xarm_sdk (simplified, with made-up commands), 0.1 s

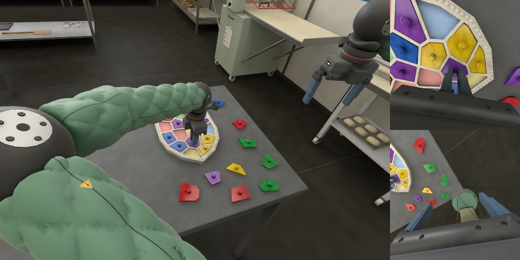R 638 69 307, 0 0 -100, 0 -100 0, 110. L 727 427 30, 0 -1 -100, -95 -32 1, 13. Base. Camera 177 482 615, 72 -7 -69, -3 -100 8
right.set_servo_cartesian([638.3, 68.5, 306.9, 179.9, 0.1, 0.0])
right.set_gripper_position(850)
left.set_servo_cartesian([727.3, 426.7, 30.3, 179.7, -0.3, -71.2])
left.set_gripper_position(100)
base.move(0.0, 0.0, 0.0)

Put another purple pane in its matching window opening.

right.set_servo_cartesian([638.2, 68.4, 306.9, 179.9, 0.1, 0.0])
left.set_servo_cartesian([727.6, 426.6, 28.6, 179.7, -0.3, -71.2])
left.set_gripper_position(62)
base.move(0.0, -0.1, 0.0)
